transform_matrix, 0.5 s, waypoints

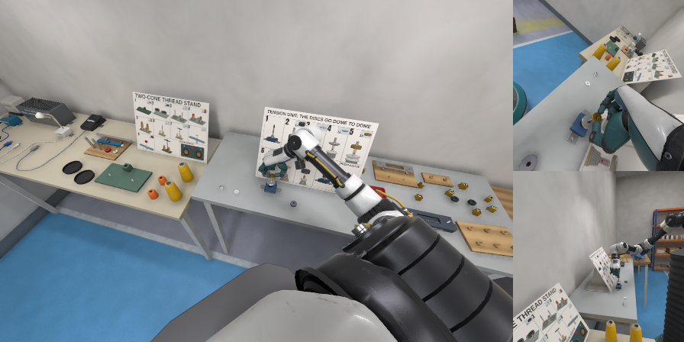R 428 -349 86, -3 2 -100, 67 74 0, 8, tips 18 30 107, 18 61 108, 6 45 64, -10 42 57, -21 41 53. Base. Head -32 50. Camera 57 -46 688, 54 -34 -77, -53 -85 0
matrix: -0.740 0.672 -0.028 0.428 0.672 0.741 0.020 -0.349 0.034 -0.004 -0.999 0.086; gripper: 0.008; thumb: 0.018 0.030 0.107; index: 0.018 0.061 0.108; middle: 0.006 0.045 0.064; ring: -0.010 0.042 0.057; little: -0.021 0.041 0.053
base: 0.000 0.000 0.000
head: -0.560 0.873

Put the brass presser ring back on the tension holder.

matrix: -0.740 0.672 -0.027 0.428 0.671 0.741 0.020 -0.349 0.034 -0.003 -0.999 0.081; gripper: 0.000; thumb: 0.017 0.032 0.105; index: 0.019 0.057 0.106
